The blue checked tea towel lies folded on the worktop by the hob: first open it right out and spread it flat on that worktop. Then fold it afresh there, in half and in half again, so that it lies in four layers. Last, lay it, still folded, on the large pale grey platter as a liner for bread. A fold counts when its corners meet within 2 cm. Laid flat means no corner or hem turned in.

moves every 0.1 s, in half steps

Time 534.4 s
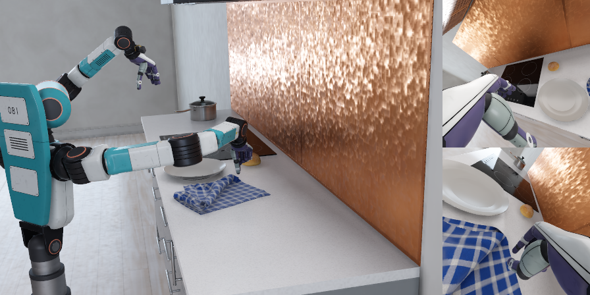C515 R511659754501600500519500598000t515534622i516561622m506536587r491531578l482532570e468611660 L424576793500600500444500417093t515510622i521397619m504395623r487394619l472398598e343575781

R526548517520500498500
R523554513516500499500
R511542509510498499500
R503534503
R500528500
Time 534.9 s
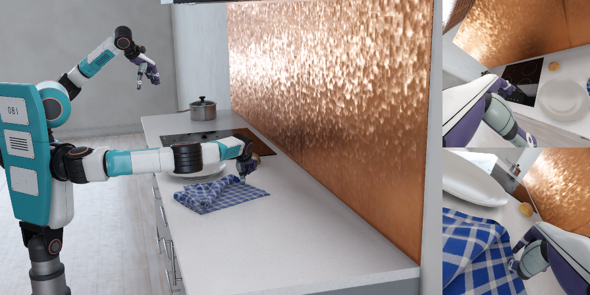C515 R516672757502599512518488598000t515534622i516561622m506536587r491531578l482532570e469618660 L424576793500600500444500417093t515510622i521397619m504395623r487394619l472398598e343575781

R500518500
hold
Rt500503500i499505501
Rt501514495i501493498m500499497r500499497l501500498
Rt503523490i503481494m500498496r500499496l502499496
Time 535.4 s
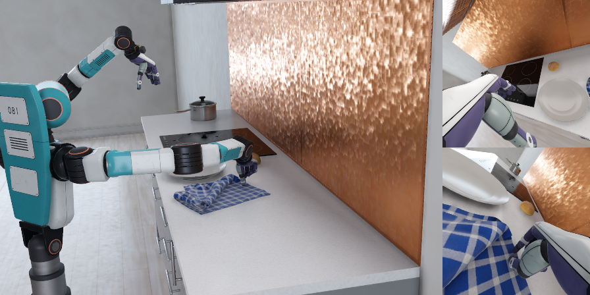C515 R516673757502599511518488598000t515539621i516562622m506536586r491531577l482532570e469619661 L424576793500600500444500417093t515510622i521397619m504395623r487394619l472398598e343575781

Rt503522489i504478493m500498496r500499496
R497500499t502516492i503486495m500498496r500499496l502500496
R497502499t498490504i498508502m500499500r500500499l501500499
R500506500i496507502m500501503r500501503l499502504
R501508504
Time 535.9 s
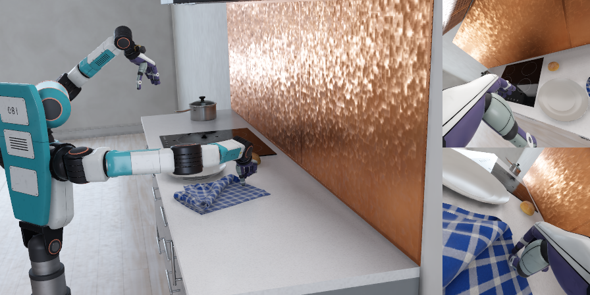C515 R516674757502599512518488598000t517541620i517559622m506535585r492530575l483531566e469619660 L424576793500600500444500417093t515510622i521397619m504395623r487394619l472398598e343575781

R501510502t498491502r500501503
Rt498491502
Rt498490503l500500501
Rt498490503i500501500l500500502
R501510497498500501500t498487503i500503500l500500501 L501500497
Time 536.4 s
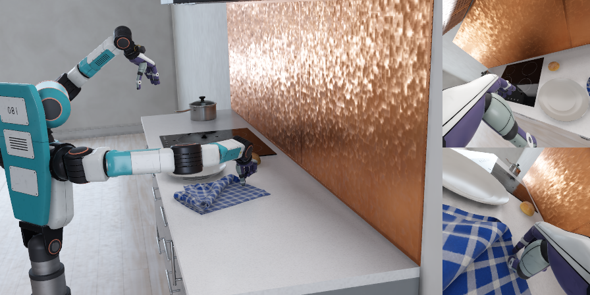C515 R516673758502599512518488598000t516537620i516561622m506536587r492531578l481532570e469619661 L424576794500600500445500417093t515510622i521397619m504395623r487394619l472398598e343575781

R502512499496502501500t498488503i500501500l501500501
R501510502494500502500t497484503i499503500
R501510504494500500500t497485503i500501500
R501512504494500500500t497481503i499505501
R501512504t498482502
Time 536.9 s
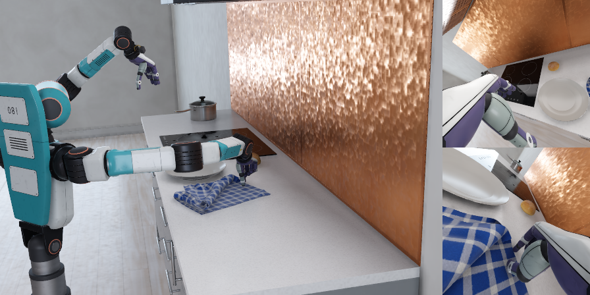C515 R516673760502600508519491598005t515530621i515565623m506536587r492532578l482532570e469618664 L424576793500600500444500417093t515510622i521397619m504395623r487394619l472398598e343575781

R503512503496500501500t498479501i499506500
R503512501496500501500t499484502i500502500
R501510502t499483501i500503500
R501510502498500501500t499482501i500506500
R501512504498500501500t500481499i500509500
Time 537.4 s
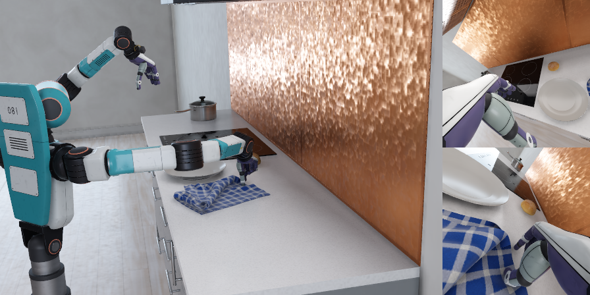C515 R516673761501600506519494598027t514513622i515573623m506537587r492532578l482532570e469618667 L424576793500600500444500417093t515510622i521397619m504395623r487394619l472398598e343575781

R501512504498500501500
R501510504498500501500t501486499i500507500
R501510504t501488500i500508500
R501510504t501492500
R501508504500500500500t501496500i500501500
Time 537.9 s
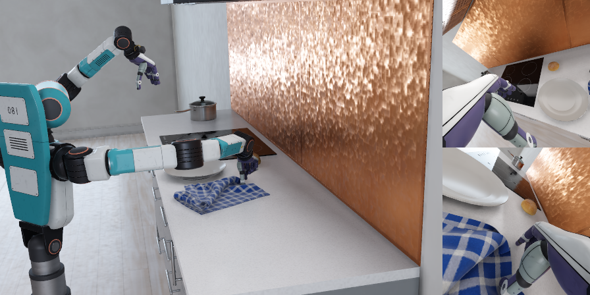C515 R517673763501600504519495598047t514498621i515584623m506537587r492532578l482532570e469618670 L424576793500600500444500417093t515510622i521397619m504395623r487394619l472398598e343575781

R501508504498500501500t501504501i500493500m500499499r500499499l500500499
R501508504t501506501i500506499m500499500r499500500l500500501
R500508506500500500500t501508501i500509499m501500500l500500501
R500508506t501508500i500507499m500501500
R501508508500500500500t500504500i500505499
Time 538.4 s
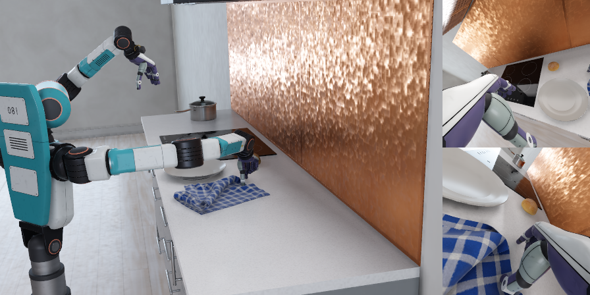C515 R517673765500600503519497598044t515504622i515589622m506536587r491532578l481532571e469618673 L424576793500600500444500417093t515510622i521397619m504395623r487394619l472398598e343575781

R501508508t500502500
R500508506500500500500t500496501i500506499
R499508504t500500501i500497501
R500508506500500500500t501503500i500497500
R501508508498500501500t501501500i500501500 L502500499
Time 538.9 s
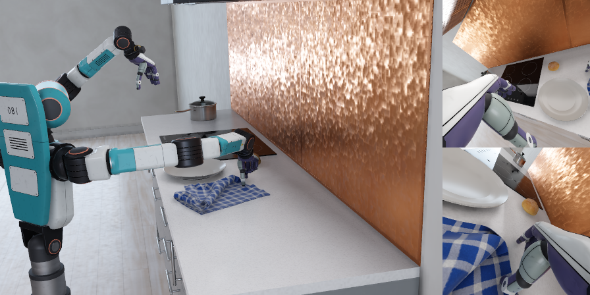C515 R517673767500600501519499598047t514501622i515591622m506537587r491532578l481532571e468618676 L424576793500600500444500417093t515510622i521397619m504395623r487394619l472398598e342575781

R501508504t501497500i500506498 L502500499
Rt501494500i500508498
Rt501493501
Rt501494500
Rt500496500
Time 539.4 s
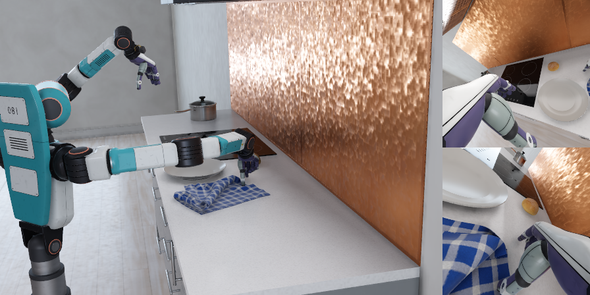C515 R518674767500600500519500598059t515494622i515599620m506537587r491532578l481532571e468618678 L424576793500600500444500417093t515510622i521397619m504395623r487394619l472398598e343575781

hold
R500498500
R500484500
R500470500
R497458499t500502500
R497452499
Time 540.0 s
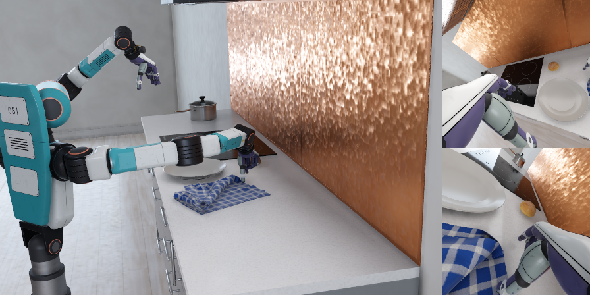C515 R518668767500600501519499598059t515493622i515599620m506537587r491532578l481532571e468616677 L424576793500600500444500417093t515510622i521397619m504395623r487394619l472398598e343575781

R499446498
R499458498
R500478500
hold
hold
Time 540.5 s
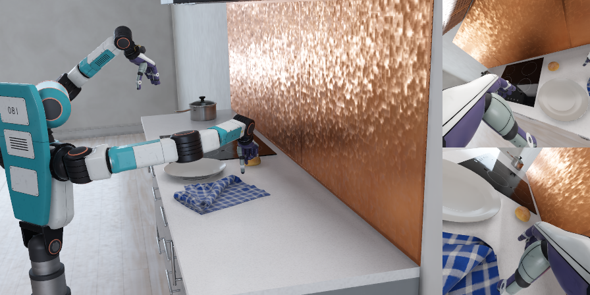C515 R518660767500600501519499598058t515495622i515599620m506537587r491532578l481532571e468613677 L424576793500600500444500417093t515510622i521397619m504395623r487394619l472398598e343575781

hold
R497500497500494500500t500503500i500497501
R496502495502488499500t500506500i500494502
R498504492503486501500t500509500i500491502
R498504492503486501500t500511500i500490502
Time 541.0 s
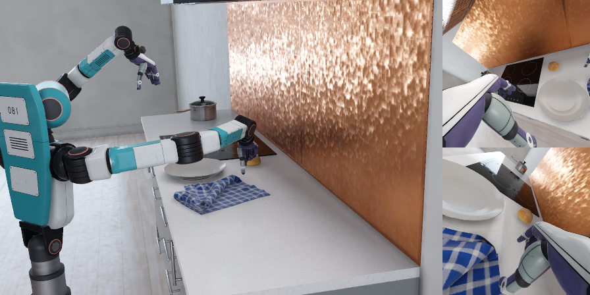C515 R517660766500600502512498599049t515501622i515593621m506537587r491532578l481532571e468614677 L424576793500600500444500417093t515510622i521397619m504395623r487394619l472398598e343575781

R496504493502486499500t500511500i500489502
R496504493502488499500t500509500i500490501
R498504492503488501500t500507500i500490500
R498504492501486502500t500505500i500490500
R496502495500486500500t500505500i500490500
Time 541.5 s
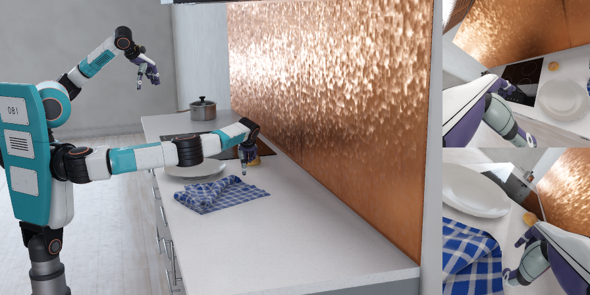C515 R517662764499600504499496600027t515514622i515576623m506537587r491532578l481532571e468616677 L424576793500600500444500417093t515510622i521397619m504395623r487394619l472398598e343575781

R496504495502486499500t500506500i500490500
R496504493502486499500t500507500i500494500
R498502492503486501500t500507500i500494500
R496502493503488501500t500508500i500495500
R496504493500488500500t500509500
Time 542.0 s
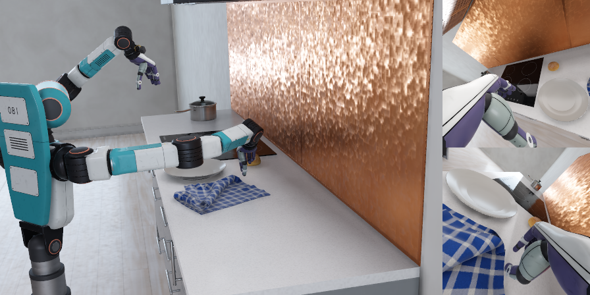C515 R516663763498600505487495599013t515523622i516566623m506537587r491532578l481532571e468618678 L424576793500600500444500417093t515510622i521397619m504395623r487394619l472398598e343575781

R498504494500486500500t500505500
R496504495503486501500t500505500e500496513
R496504493503486501500t500504498i501495499m500499499r500499499l501500499 Le495494497
R498500492502486499500t500502499i500499500m500499500r500500499l501500500
R498504492502488499500i500501500
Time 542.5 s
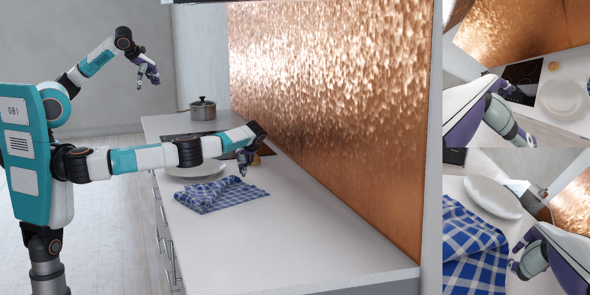C515 R515664761497600507473493596001t516532621i516560622m506536586r491531578l482532570e468618680 L424576793500600500444500417093t515510622i521397619m504395623r487394619l472398598e342574781

R496504493500488500500m500500501
R496504495501486502500
R496502495503486501500
R496504493502486499500
R498504492502486499500
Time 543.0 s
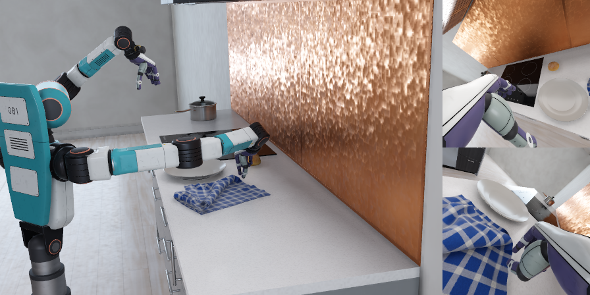C515 R514665760496600508461491592002t515532621i516563622m506536587r491532578l482532570e468620683 L424576793500600500444500417093t515510622i521397619m504395623r487394619l472398598e342574781

R498504492502488499500
R496502493500486500500
R496502493501486502500
R496504495503488501500
R498510494502488499500
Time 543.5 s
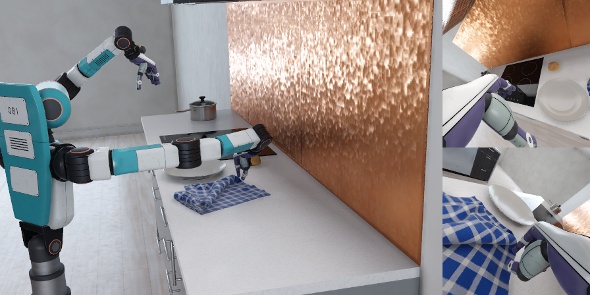C515 R513667758495599509450490586002t515532621i516563622m506536587r491532578l482532570e467622688 L424576793500600500444500417093t515510622i521397619m504395623r487394619l472398598e342574781

R498516494500490500500
R497528499
R499534498
R499522498
hold
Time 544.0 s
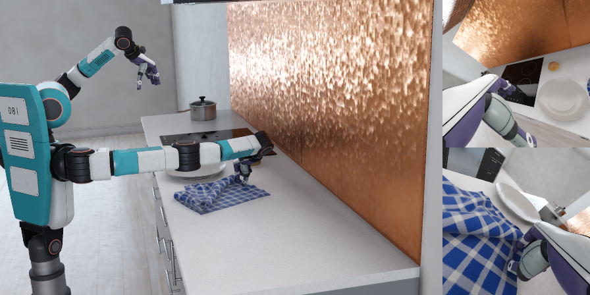C515 R513673757494599509446490584002t515532621i516563622m506536587r491532578l482532570e466625691 L424576793500600500444500417093t515510622i521397619m504395623r487394619l472398598e342574781

hold
R500502500
Rt500500501
Rt499500501
hold
Rt499499501
R500504500
hold
Rt499498501
R500506500
hold
Rt499497500
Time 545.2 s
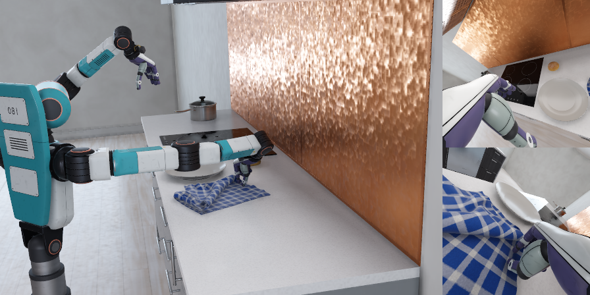C515 R513673757494599509446490584001t515534622i516563622m506536587r491532578l482532570e466625691 L424576793500600500444500417093t515510622i521397619m504395623r487394619l472398598e342574781

R498506501t499496500i500501500
R497506503497500499500t499493500i500503500
R497504505t499494501i500502500
R496504506497500499500t499491501i499505500
R496504506497500499500t499490501i499505501
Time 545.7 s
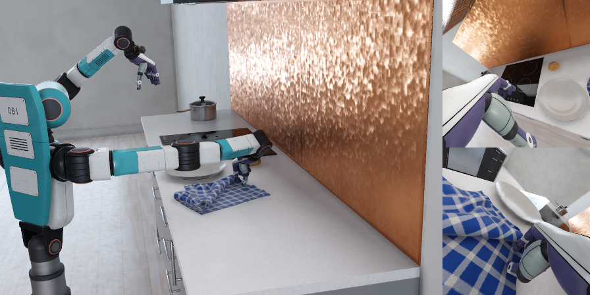C515 R512673758495600507446492584008t515528622i515567622m506536587r491532578l482532570e466625691 L424576793500600500444500417093t515510622i521397619m504395623r487394619l472398598e342574781

R497506505497500499500t499488501i499506501
R497506505497500499500
R496504506t499487501i500505500
R496506506499500498500t499492501i500501500
R497506503t499490501i500504500
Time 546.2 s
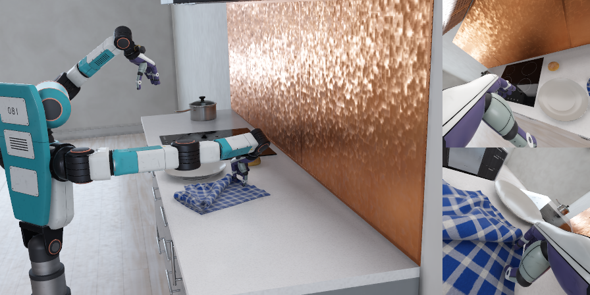C515 R511673760497600505446494584020t515519622i515572623m506536587r491532578l482532570e466624691 L424576793500600500444500417093t515510622i521397619m504395623r487394619l472398598e342574781

R499506503497500499500t500493501i500501500
R499506504t500491500i500505500
R497506505t500493500i500502500
R495506504t499491500i500505500
R497504503500500500500i500503500
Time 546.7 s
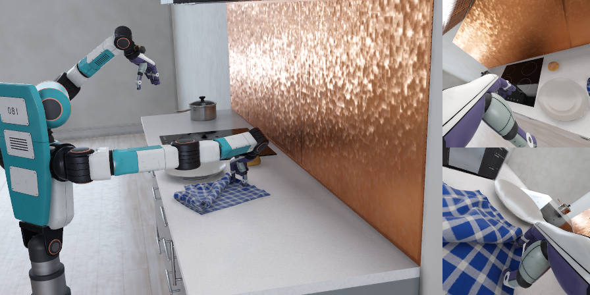C515 R510673761498600504446496584028t515513621i515576623m506536587r491532578l482532570e466624692 L424576793500600500444500417093t515510622i521397619m504395623r487394619l472398598e342574781

R497504505t500492501i500506500
R496506506500500500500t500488500i500510499
R495506504t500486499i500513498
R497506503498500501500t500489500
R497506505t501490499i500510498
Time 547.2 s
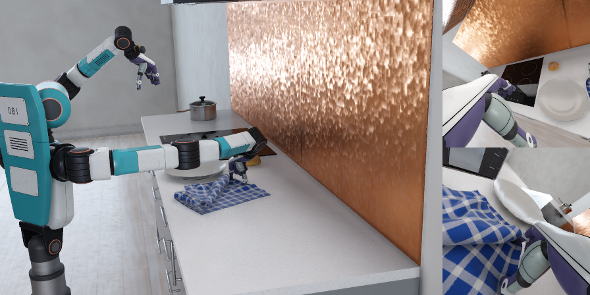C515 R509673763498600503446497584047t515501621i515589622m506536587r491532578l482532570e465624692 L424576793500600500444500417093t515510622i521397619m504395623r487394619l472398598e342574781

R497504505499500498500t500491500i500510498
R497506503t500491499i500510497
R499504503500500500500t500492499i500508498
R497504503i500501500
R496502506500500500500t500499500
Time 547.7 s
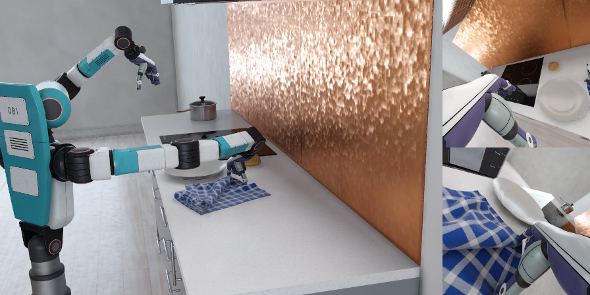C515 R508674765499600501445498584065t515488620i515600619m506536587r491532578l482532570e465624693 L424576793500600500444500417093t515510622i521397619m504395623r487394619l472398598e342574781

R497498503497500499500t500503501
R496496506t500505502
Ri500501500
Rt500503501
hold
Rt500502500
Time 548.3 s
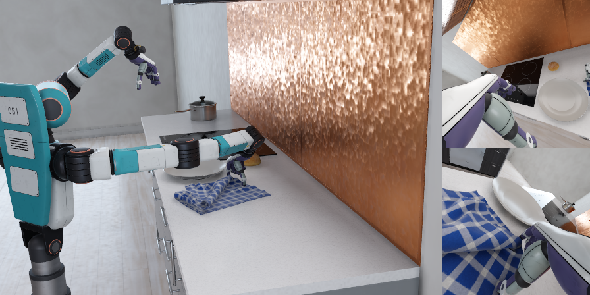C515 R508673766500600500445500584060t515493622i515600620m506536587r491532578l482532570e465623694 L424576793500600500444500417093t515510622i521397619m504395623r487394619l472398598e342574781

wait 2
Rt500501500
hold
R499492498
R499480498
R500466500
R500456500t500499500
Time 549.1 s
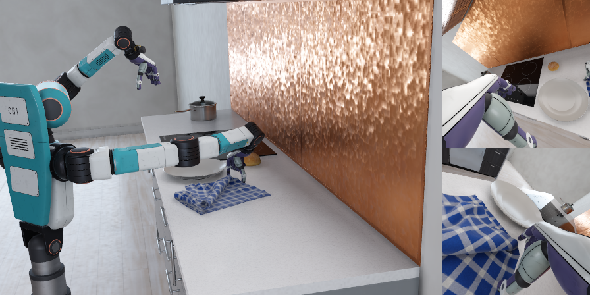C515 R508668765500600500445500584058t515495622i515600620m506536587r491532578l482532570e465622693 L424576793500600500444500417093t515510622i521397619m504395623r487394619l472398598e342574781

R498450501
R497446499
R499458498
R500482500
hold
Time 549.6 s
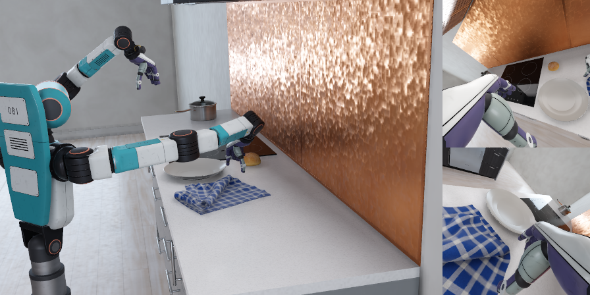C515 R508659765500600500446500584059t515494622i515600620m506536587r491532578l482532570e465617694 L424576793500600500444500417093t515510622i521397619m504395623r487394619l472398598e342574781

hold
R497498499500502500500
R491494497500516500500t500504500i500497501
R486492494500530500500t500507500i500493502
R482492491500536500500t500510500i500491502e515488415 L499498498
